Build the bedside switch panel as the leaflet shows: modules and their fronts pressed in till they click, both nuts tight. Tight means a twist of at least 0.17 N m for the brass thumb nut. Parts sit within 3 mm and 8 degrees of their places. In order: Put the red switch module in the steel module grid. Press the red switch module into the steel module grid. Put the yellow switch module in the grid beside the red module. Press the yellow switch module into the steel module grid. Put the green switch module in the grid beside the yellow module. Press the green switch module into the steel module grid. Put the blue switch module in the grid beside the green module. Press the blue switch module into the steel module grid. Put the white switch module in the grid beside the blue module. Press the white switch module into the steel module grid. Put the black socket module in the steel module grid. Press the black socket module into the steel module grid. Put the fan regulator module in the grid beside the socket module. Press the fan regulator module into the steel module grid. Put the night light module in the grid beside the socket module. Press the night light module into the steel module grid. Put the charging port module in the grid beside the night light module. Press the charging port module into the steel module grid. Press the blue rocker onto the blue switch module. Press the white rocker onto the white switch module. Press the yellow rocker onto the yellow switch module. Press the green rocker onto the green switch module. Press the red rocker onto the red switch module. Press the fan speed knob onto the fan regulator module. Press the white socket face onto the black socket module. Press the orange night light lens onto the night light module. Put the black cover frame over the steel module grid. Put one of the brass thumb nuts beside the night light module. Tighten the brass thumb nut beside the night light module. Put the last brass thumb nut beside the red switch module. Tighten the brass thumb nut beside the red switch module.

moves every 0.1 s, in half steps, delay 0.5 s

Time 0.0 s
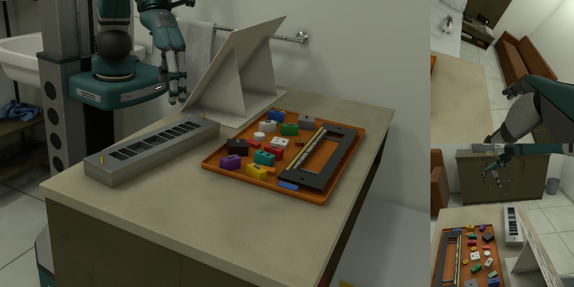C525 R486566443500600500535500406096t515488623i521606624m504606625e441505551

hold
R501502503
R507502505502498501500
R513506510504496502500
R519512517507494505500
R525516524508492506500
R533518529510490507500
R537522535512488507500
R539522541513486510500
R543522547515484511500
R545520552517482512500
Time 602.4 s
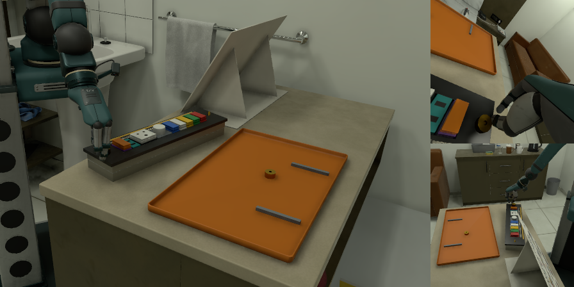C525 R450605447500600499548500412003t516534623i516561625m506544571e407483518

Rt500509500i500491499
Rt508511499i495489497
Rt510511499i494489497
Rt508505500i496495499
Rt505501500i498499500
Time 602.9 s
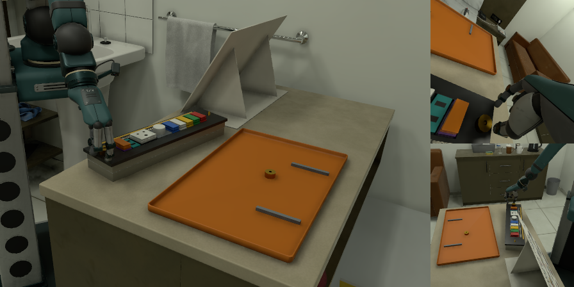C525 R450605447500600500548500412010t502529624i527564625m506544571e407483518

Rt504499500i498501500
Rt504499498i498501499
Rt504499498i497501499
Rt504500498i496501499
Rt505500499i496501500
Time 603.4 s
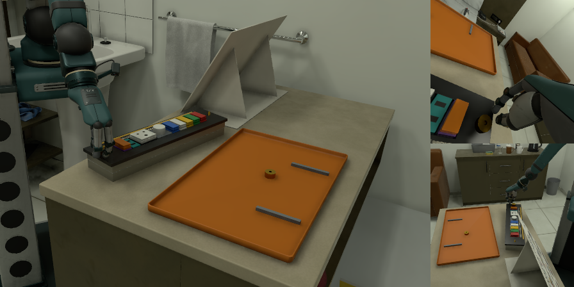C525 R450605447500600500548500412000t509543624i524550623m506544571e407483518

Rt506501499
hold
Rt500488502i497512503
Rt499485502i497515503
Rt498487502
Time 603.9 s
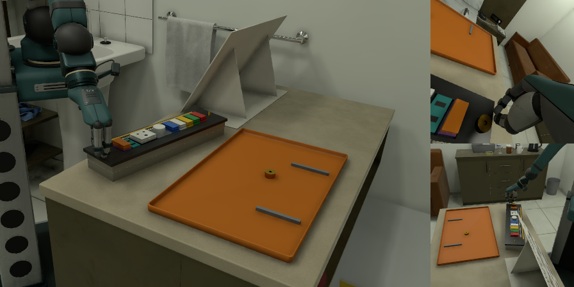C525 R450605447500600500548500412000t513542622i520552622m506544571e407483518

Rt494492501i504506500
Rt489497501i511499500
Rt485502501i514495500
Rt489507500i511492500
Rt496508500i503492499
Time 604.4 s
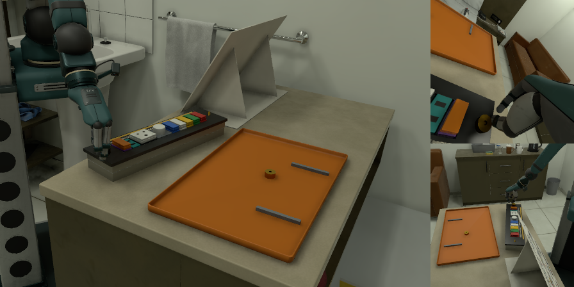C525 R450605447500600499548499412005t516534623i515562625m506544571e407483518

Rt505510499i497490498
Rt509511499i494489497
Rt510506500i495493498
hold
Rt504500500i498500500
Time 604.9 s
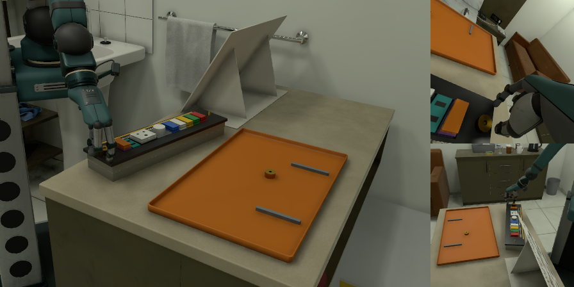C525 R450605447500600500548500412007t501531624i529563625m506544571e407483518

Rt503500499i498501500
Rt504500498i497501499
Rt504500498i496501499
Rt505500498i496501500
Rt505500499i496500501
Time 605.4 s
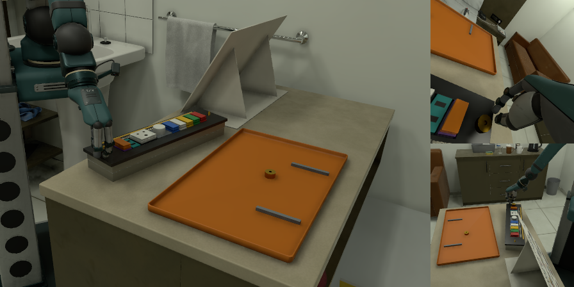C525 R450605447500600500548500412000t510542624i524550622m506544571e407483518

Rt505501499
Rt500489503i497511503
Rt499486502i498514502
Rt499487502i498513502
Rt497492501i502507500
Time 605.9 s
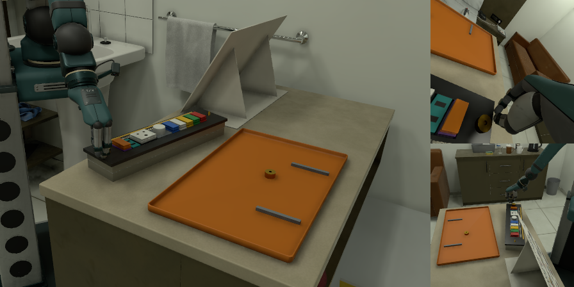C525 R450605447500600500548500412000t514541622i519552622m506544571e407483518

R499502502t491495501i508501500
Rt486499501i513496500
Rt486504500i513493500
Rt493507500i507492500
Rt501510499i499491498
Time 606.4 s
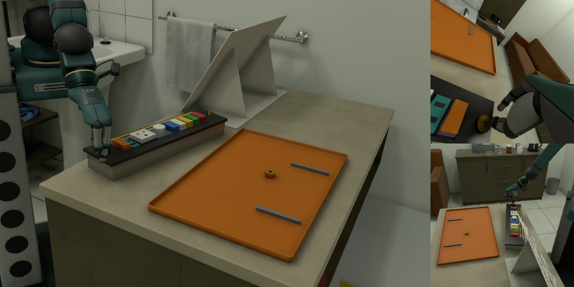C525 R450605447500600499548499412008t516532623i515566625m506544571e407483518

Rt508512499i494489497
Rt509511499i494489497
Rt508504500i497495499
Rt505500500i498499500
Rt504498499i498502499
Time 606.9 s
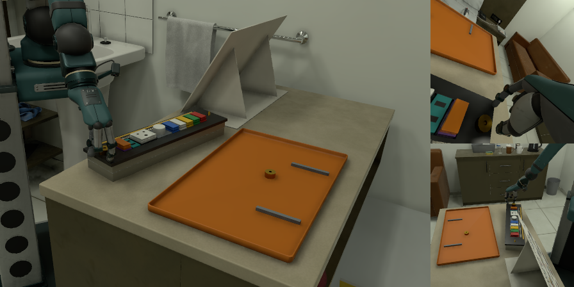C525 R450606447500600500548500412006t500532624i530561626m506544571e407483518

Rt504499499i497502499
Rt504499498i496502499
Rt505500499i496501500
Rt505500499i496501501
Rt505501499
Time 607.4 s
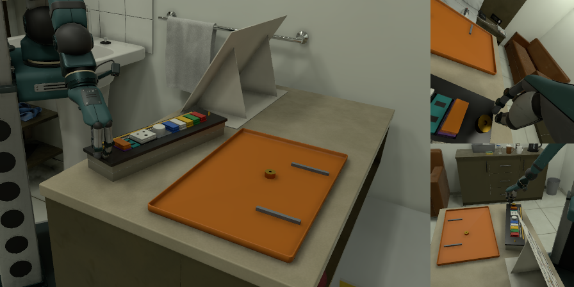C525 R450606447500600499548500412000t511543623i524550623m506544571e407483518

hold
Rt500487502i498512502
Rt499485502i498514502
Rt497487502i499512502
Rt493493501i506505500
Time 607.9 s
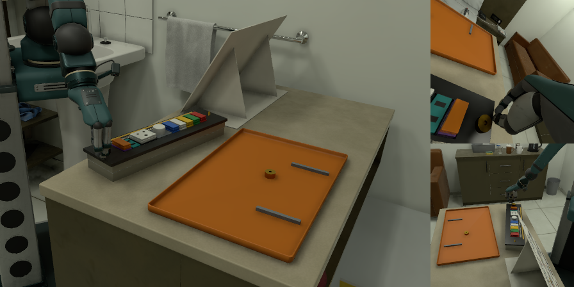C525 R450606447500600499548500412000t515541622i518553622m506544571e407483518

Rt487498501i511498500
Rt486503501i514494500
Rt490507500i509493500
Rt498508500i502492499
Rt506510499i496489498
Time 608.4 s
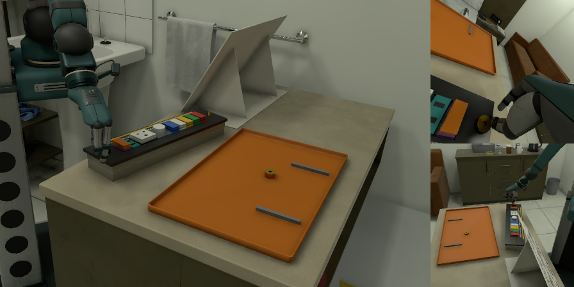C525 R450605447500600499548499412008t516532623i515566625m506544571e407483518

Rt509511499i494488497
Rt509506500i495493498
Rt506502500i497498499
Rt504499500i498501500
Rt504499499i498502500
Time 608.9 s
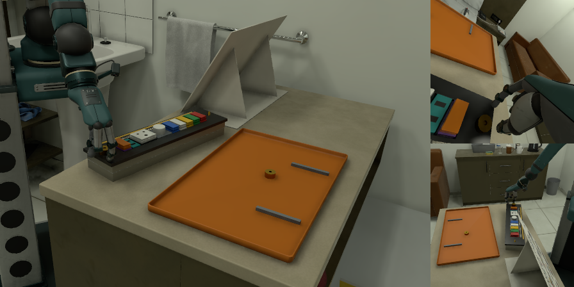C525 R450606447500600500548500412003t500534624i530560625m506544571e407483518

Rt504499498i497502499
Rt505500498i497501499
Rt505500498i496501500
Rt505501499
hold
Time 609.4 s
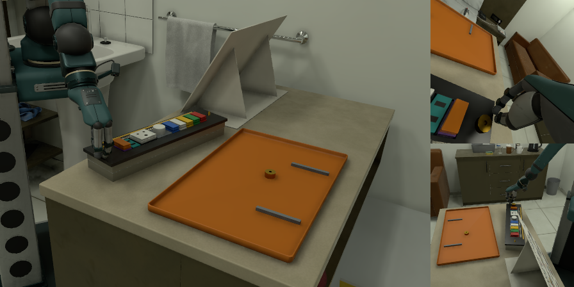C525 R450606447500600499548500412000t511543624i523550622m506544571e407483518

Rt500489503i497511503
Rt500486503i497514503
Rt499486502i498513502
Rt495492500i503506500
Rt489496501i509500500
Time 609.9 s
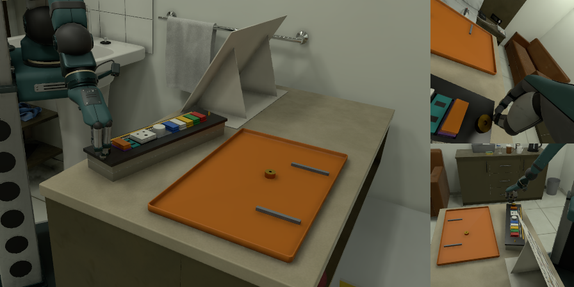C525 R450606447500600499548500412000t515541622i518553622m506544571e407483518

Rt485501501i513495500
Rt487505500i512493500
Rt495508499i505492499
Rt504510499i498491498
Rt509512499i494489497
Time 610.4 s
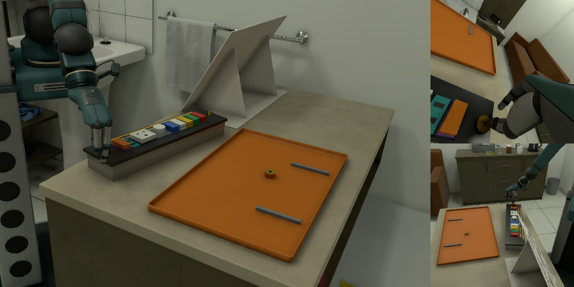C525 R450605447500600499548499412010t515531623i516567625m506544571e407483518

Rt510507500i495492498
Ri497496499
Rt504500500i498500500
Rt504499499i498501500
Rt504499499i497501500
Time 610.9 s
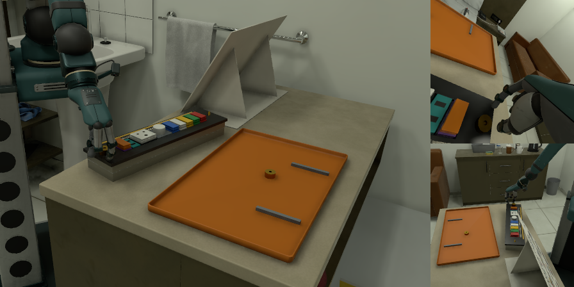C525 R450606447500600500548500412000t501536624i529558624m506544571e407483518

Rt504500498i496501499
Rt504500498i496501499
Rt505501499i496500500
hold
Rt501489502i497511503
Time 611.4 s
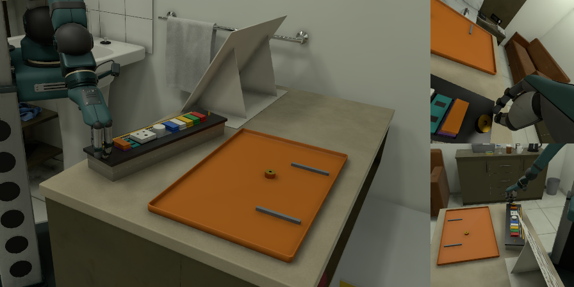C525 R450606447500600500548500412000t512543623i523551623m506544571e407483518

Rt500487502i498513503
Rt500487502i498513502
Rt498492501i501507500
Rt492494501i507502500
Rt486498501i512497500
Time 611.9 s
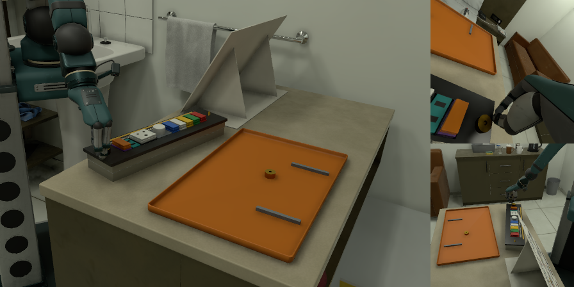C525 R450606447500600499548500412000t516541622i517553623m506544571e407483518

Rt485503500i513493500
Rt491507500i508493500
Rt501509500i501491499
Rt508511499i495489497
Rt510512499i494489497
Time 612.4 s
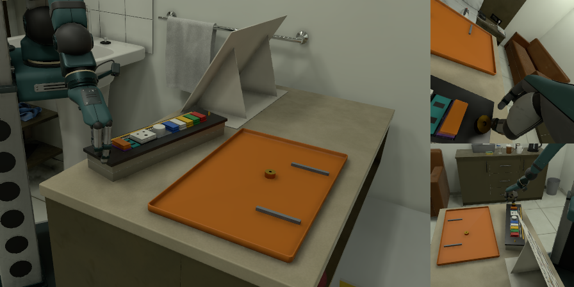C525 R450605447500600499548500412011t513530624i518568625m506544571e407483518

Rt508505499i496495498
Rt505501500
Rt504498500i498501500
Rt503499499i497501500
Rt504499499i496501500
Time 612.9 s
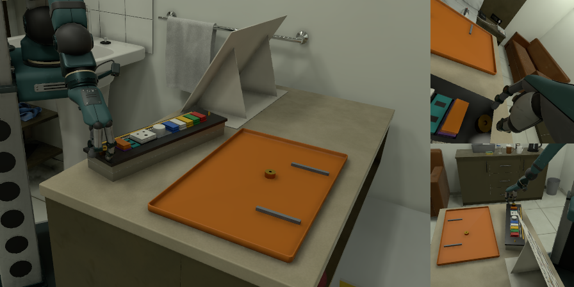C525 R450606447500600500548500412000t503538624i528555624m506544571e407483518

Rt504500498
Rt505500499i496501500
Rt506501499
Rt505502499
Rt501488502i498512503
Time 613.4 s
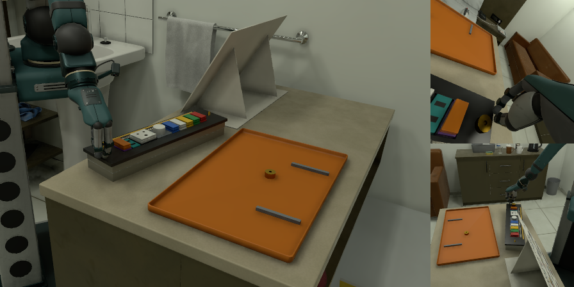C525 R450606447500600499548500412000t512542623i522551622m506544571e407483518

Rt500485502i498515503
Rt498487502i498513502
Rt494492501i504506500
Rt488496501i511499500
Rt485501501i514494500
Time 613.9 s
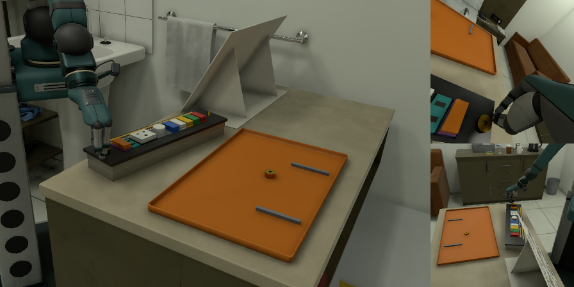C525 R450606447500600499548500412000t517541622i517553623m506544571e407483518

Rt488506500i510492500
Rt496509500i503492499
Rt505511499i497490498
Rt509512499i494489497
Rt510506500i495493498
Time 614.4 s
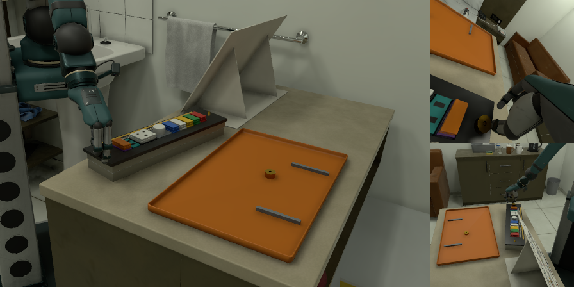C525 R450606447500600500548500412013t510528624i520568625m506544571e407483518

Rt507502500
Rt504499499i498500499
Rt503499498i498501499
Rt503499498i497501499
Rt504500499i496501500
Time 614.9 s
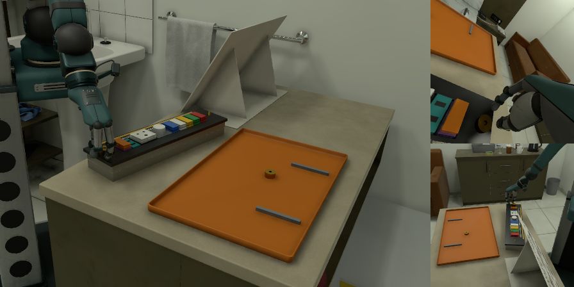C525 R450606447500600500548500412000t505540624i526553624m506544571e407483518

Rt505500499i496501500
Rt506501499i497501500
hold
Rt501489502i497511503
Rt499486502i497514503
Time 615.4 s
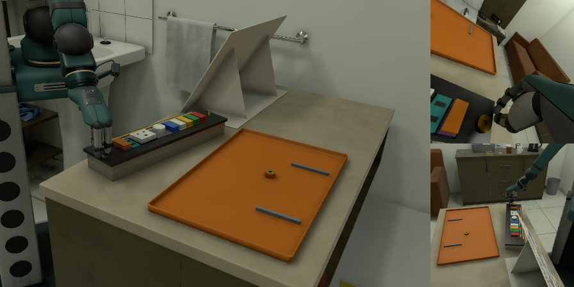C525 R450606447500600499548500412000t513542622i522551622m506544571e407483518

Rt499487502i498513502
Rt496492501i502506501
Rt490495501i508501500
Rt486499501i513496500
Rt487505501i513493500
